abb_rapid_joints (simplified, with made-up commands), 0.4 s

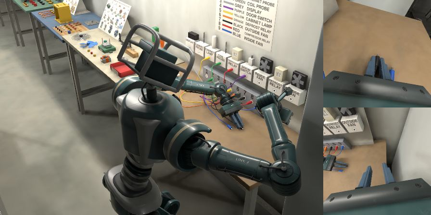R joints 100 70 -77 127 -106 74 47, 475 -244 246, 69 15 -71, 22 -98 1, 30. L joints 73 33 -86 69 -51 56 -75, 554 58 15, -1 -78 -62, -100 1 0, 12. Torso joints 329. Base. Camera -499 -969 1021, 43 73 -53, 85 -53 -4
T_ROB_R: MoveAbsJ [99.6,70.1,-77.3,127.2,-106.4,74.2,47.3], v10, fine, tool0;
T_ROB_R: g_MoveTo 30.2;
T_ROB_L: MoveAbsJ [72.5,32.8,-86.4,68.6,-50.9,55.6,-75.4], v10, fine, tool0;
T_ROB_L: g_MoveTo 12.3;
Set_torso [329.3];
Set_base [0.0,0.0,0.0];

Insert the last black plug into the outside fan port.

T_ROB_R: MoveAbsJ [99.7,70.1,-77.2,127.3,-106.3,74.3,47.4], v10, fine, tool0;
T_ROB_L: MoveAbsJ [74.1,33.5,-86.5,70.6,-51.5,55.6,-73.1], v20, fine, tool0;
T_ROB_L: g_MoveTo 0.0;
